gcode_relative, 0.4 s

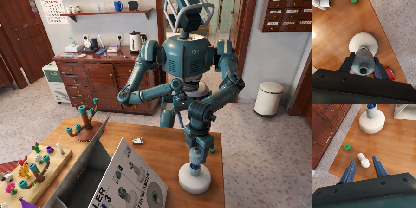R 400 58 101, 58 33 -74, 50 -87 0, 48. L 632 121 148, 0 0 -100, 71 70 0, 52. Base. Camera 1144 131 723, -80 -25 -55, -25 97 -7

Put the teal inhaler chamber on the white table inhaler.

T2 G91 G1 X2.4 Y-3.4 Z-25.3 A-0.2 B0.1 C0.4 S41.7
